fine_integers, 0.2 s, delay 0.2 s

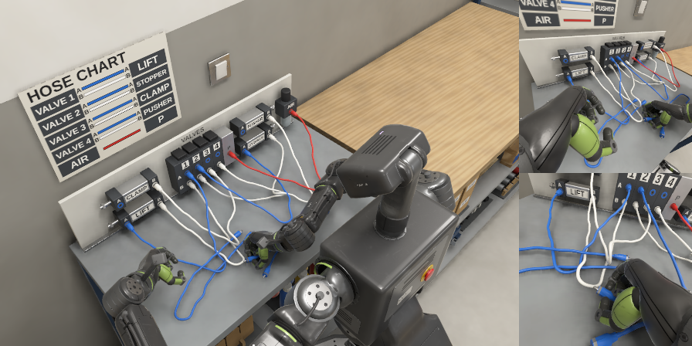R 361 127 -5, 9 43 -90, 98 -20 0, 4, tips 18 33 104, 19 59 103, 6 43 71, -10 40 64, -21 39 57. L 360 345 181, -16 -65 -74, -97 25 -1, 14, tips 17 -27 106, 17 -68 108, 6 -43 74, -10 -40 66, -22 -40 59. Base. Camera -284 616 1147, 55 -46 -70, -67 -74 -4
36056,12706,-534,-21787,-17817,-5057,355,1758,3259,10352,1883,5891,10349,628,4339,7120,-981,3998,6359,-2083,3885,5714,36028,34454,18056,15303,-19783,5946,1400,1720,-2655,10615,1718,-6761,10789,643,-4349,7394,-969,-3979,6621,-2175,-3956,5933,0,0,0

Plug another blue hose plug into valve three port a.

36027,12704,-532,-21779,-17818,-5073,0,1855,4158,10112,2052,5023,10116,632,4344,6645,-973,3995,5873,-2034,3912,5414,36005,34431,18080,15304,-19784,5943,1430,1720,-2651,10616,1762,-6813,10777,643,-4353,7407,-974,-3999,6547,-2162,-3957,5942,2,-3,0
